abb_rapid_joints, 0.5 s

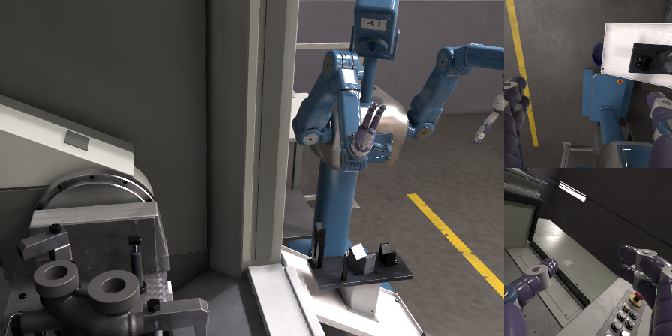R joints 158 -7 119 12 105 -24, 602 -217 1263, 59 -8 80, -68 48 55, 66, tips 0 -42 146, 12 41 147, -12 40 147. L joints 158 0 57 0 -100 90, 548 225 1161, 0 0 -100, 0 -100 0, 126, tips 0 75 145, 12 -74 147, -12 -74 147. Torso joints 564. Camera 1815 -826 1776, -87 20 -45, 21 98 3
T_ROB_R: MoveAbsJ [157.7,-7.5,118.7,12.2,105.0,-23.6], vmax, fine, tool0;
T_ROB_R: g_MoveTo 65.6;
T_ROB_R: Set_thumb [0.0,-42.2,145.6];
T_ROB_R: Set_index [11.5,40.7,147.1];
T_ROB_R: Set_middle [-11.5,40.4,146.6];
T_ROB_L: MoveAbsJ [158.4,0.0,57.3,0.0,-100.2,90.0], vmax, fine, tool0;
T_ROB_L: g_MoveTo 126.1;
T_ROB_L: Set_thumb [0.0,75.1,145.4];
T_ROB_L: Set_index [11.5,-74.1,146.5];
T_ROB_L: Set_middle [-11.5,-74.1,146.5];
Set_torso [564.2];

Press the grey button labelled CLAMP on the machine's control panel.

T_ROB_R: MoveAbsJ [161.7,-8.1,106.6,30.5,97.6,-14.8], vmax, fine, tool0;
T_ROB_R: g_MoveTo 65.8;
T_ROB_R: Set_thumb [0.0,-42.4,145.6];
T_ROB_R: Set_index [11.5,41.1,147.1];
T_ROB_R: Set_middle [-11.5,40.7,146.6];
T_ROB_L: MoveAbsJ [158.4,0.0,57.2,0.0,-100.2,90.0], vmax, fine, tool0;
